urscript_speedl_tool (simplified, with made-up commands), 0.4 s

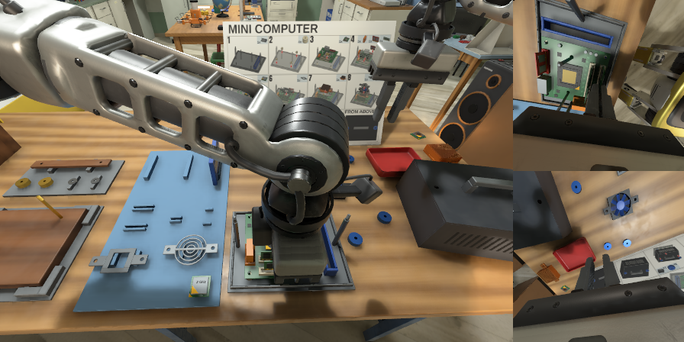R 256 223 386, 0 100 0, -98 0 17, 17. L 40 316 134, 1 100 -1, 3 -1 -100, 2. Base. Head -6 45. Camera 371, 0 70 71, 100 0 0

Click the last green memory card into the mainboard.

right: speedl(in_tool([0.000, 0.000, 0.000, 0.00, 0.00, 0.00]), a=5)
right: rq_move(216)
left: speedl(in_tool([0.001, 0.000, 0.018, -0.01, 0.00, 0.00]), a=5)
left: rq_move(255)
set_base([0.000, 0.000, 0.000])
set_head([0.00, 0.00])
